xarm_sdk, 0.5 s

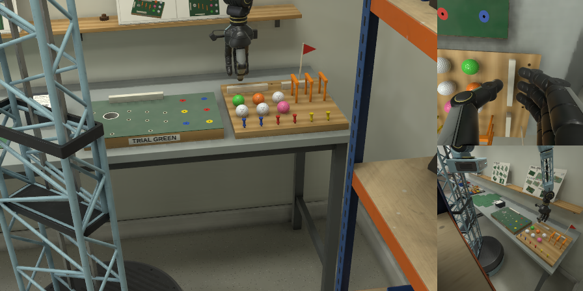R 720 -94 81, -1 0 -100, 78 63 -1, 27, tips 0 -26 175, 30 24 178, 0 24 178, -30 25 178. Base. Camera -860 -1033 832, 73 48 -50, 53 -85 -3
arm.set_servo_cartesian([720.1, -93.8, 80.8, -179.6, -0.4, 129.2])
arm.set_gripper_position(153)
arm.move_thumb(0.0, -26.4, 175.3)
arm.move_index(30.3, 24.2, 178.2)
arm.move_middle(0.0, 24.3, 177.6)
arm.move_ring(-30.3, 24.6, 177.8)
base.move(0.0, 0.0, 0.0)

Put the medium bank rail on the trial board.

arm.set_servo_cartesian([742.2, -117.0, 52.6, -179.9, -0.1, 129.1])
arm.set_gripper_position(155)
arm.move_thumb(0.0, -26.8, 175.4)
arm.move_index(30.3, 24.1, 178.2)
arm.move_middle(0.0, 24.2, 177.7)
arm.move_ring(-30.3, 24.0, 178.1)
base.move(-0.1, 0.0, 0.0)
